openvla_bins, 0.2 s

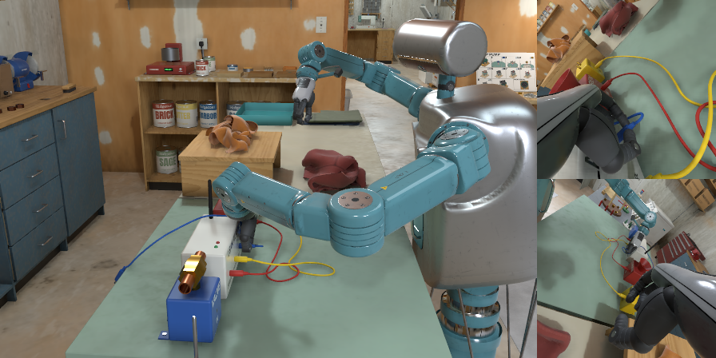R 105 -160 1583, 0 95 31, -41 28 -87, 12, tips 17 27 106, 18 66 108, 6 43 74. L -47 162 1226, -2 95 32, -10 31 -94, 0, tips 19 -35 106, 19 -56 108, 6 -45 63. Camera 570, 0 -95 -32

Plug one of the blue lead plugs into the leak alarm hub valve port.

128 128 128 128 128 128 34 128 128 128 128 128 128 128 128 128 134 128 128 128 128 128 0 128 128 128 128 128 128 128 128 128
